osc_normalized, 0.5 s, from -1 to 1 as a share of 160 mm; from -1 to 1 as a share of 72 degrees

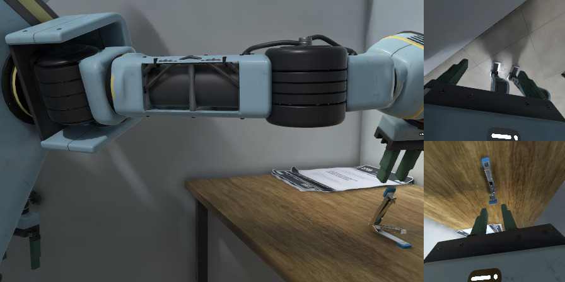R 455 -659 874, 33 32 -89, -70 71 0, 30. L 317 190 595, 0 0 -100, 0 -100 0, 110. Camera -429 -737 1055, 88 45 -14, 46 -89 0

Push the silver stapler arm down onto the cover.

[-0.013, -0.011, -0.077, -0.196, 0.203, -0.007, 1.00, 0.000, -0.001, 0.000, 0.000, 0.000, 0.000, -1.00]
